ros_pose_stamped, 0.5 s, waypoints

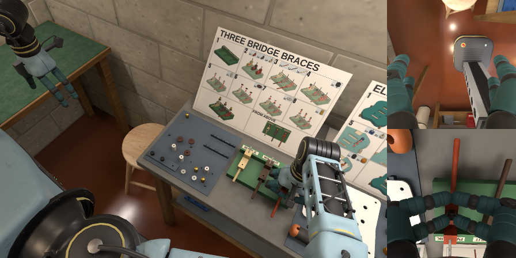R 459 -446 889, 0 0 -100, -4 100 0, 0, tips 19 -7 108, 19 6 108, -19 10 109, -19 -10 109. L 318 249 1047, 0 0 -100, 0 -100 0, 112, tips 19 66 131, 19 -66 131, -19 -66 131, -19 66 131. Base. Camera 93 -344 1553, 51 29 -81, 52 -86 2
right_pose: {position: {x: 0.4592, y: -0.4461, z: 0.8887}, orientation: {x: 0.020, y: -1.000, z: 0.000, w: 0.001}}
right_gripper: {position: 0.0000}
right_thumb: {thumb_x: 0.0186, thumb_y: -0.0066, thumb_z: 0.1080}
right_index: {index_x: 0.0186, index_y: 0.0064, index_z: 0.1078}
right_middle: {middle_x: -0.0186, middle_y: 0.0098, middle_z: 0.1090}
right_ring: {ring_x: -0.0186, ring_y: -0.0103, ring_z: 0.1091}
left_pose: {position: {x: 0.3181, y: 0.2494, z: 1.0472}, orientation: {x: 1.000, y: 0.000, z: -0.001, w: 0.000}}
left_gripper: {position: 0.1117}
left_thumb: {thumb_x: 0.0186, thumb_y: 0.0661, thumb_z: 0.1310}
left_index: {index_x: 0.0186, index_y: -0.0661, index_z: 0.1310}
left_middle: {middle_x: -0.0186, middle_y: -0.0661, middle_z: 0.1310}
left_ring: {ring_x: -0.0186, ring_y: 0.0661, ring_z: 0.1310}
base: {forward: 0.0000, left: 0.0000, turn_left: 0.000}

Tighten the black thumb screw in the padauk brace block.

right_pose: {position: {x: 0.4651, y: -0.4316, z: 0.8879}, orientation: {x: -0.403, y: -0.915, z: -0.002, w: 0.004}}
right_thumb: {thumb_x: 0.0186, thumb_y: -0.0046, thumb_z: 0.1060}
right_index: {index_x: 0.0186, index_y: 0.0024, index_z: 0.1048}
right_middle: {middle_x: -0.0186, middle_y: 0.0027, middle_z: 0.1040}
right_ring: {ring_x: -0.0186, ring_y: -0.0033, ring_z: 0.1041}
left_pose: {position: {x: 0.3182, y: 0.2495, z: 1.0472}, orientation: {x: 1.000, y: 0.000, z: 0.000, w: 0.000}}
base: {forward: 0.0000, left: -0.0001, turn_left: 0.000}
